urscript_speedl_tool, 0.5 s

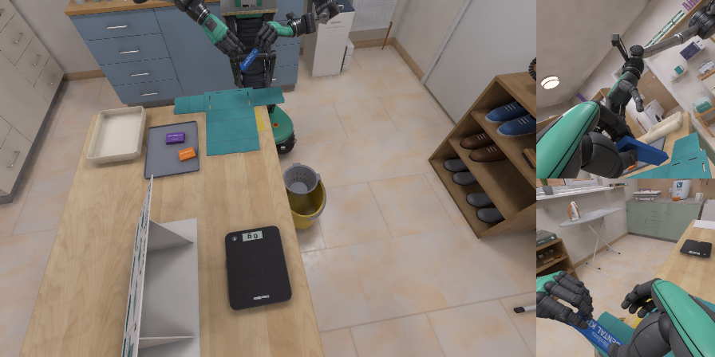R -126 540 976, 58 77 27, 43 0 -90, 52, tips 15 14 125, 21 80 125, 4 81 125, -13 81 121, -28 82 109. L -47 574 1015, -69 64 -34, 57 77 28, 8, tips 15 -34 124, 21 -57 126, 4 -57 126, -12 -50 122, -27 -52 109. Base. Camera 1657, -2 83 55, 100 2 0

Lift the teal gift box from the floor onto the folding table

speedl(in_tool([-0.001, 0.000, 0.000, 0.00, 0.00, 0.00]), a=5) # right
rq_move(117) # right
set_thumb([0.000, 0.000, 0.000]) # right
set_index([0.000, 0.000, 0.000]) # right
set_middle([0.000, 0.000, 0.000]) # right
set_ring([0.000, 0.000, 0.000]) # right
set_little([0.000, 0.000, 0.000]) # right
speedl(in_tool([0.000, 0.000, 0.001, 0.00, 0.00, 0.00]), a=5) # left
rq_move(255) # left
set_thumb([0.000, 0.004, 0.002]) # left
set_index([0.000, 0.000, 0.000]) # left
set_middle([0.000, 0.000, 0.000]) # left
set_ring([0.000, 0.000, 0.000]) # left
set_little([0.000, 0.000, 0.000]) # left
set_base([0.109, -0.212, 0.054])
